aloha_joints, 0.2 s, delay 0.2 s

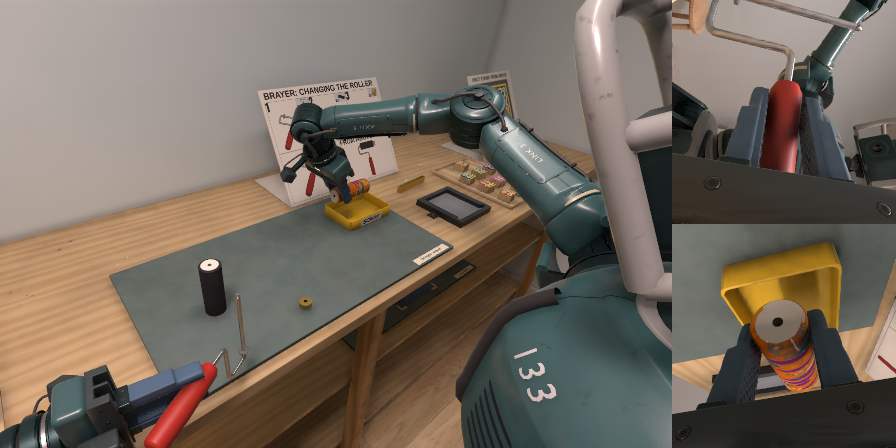R joints 113 31 -127 65 -84 97 -50, 557 -370 891, -13 -47 -87, 97 -25 0, 35. L joints 47 47 -48 83 153 -90 5, 418 147 904, -41 -91 3, 3 1 100, 24. Torso joints 255. Base. Camera 160 284 1301, 44 -72 -54, -82 -56 7
[0.829, 0.813, -0.838, 1.441, 2.668, -1.570, 0.087, 0.22, 1.974, 0.544, -2.219, 1.130, -1.458, 1.684, -0.879, 0.32, 0.255, 0.000, 0.000, 0.000]

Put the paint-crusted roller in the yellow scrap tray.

[0.828, 0.814, -0.838, 1.441, 2.669, -1.570, 0.087, 0.08, 1.944, 0.614, -2.242, 1.164, -1.498, 1.626, -0.881, 0.21, 0.255, 0.000, 0.000, 0.000]
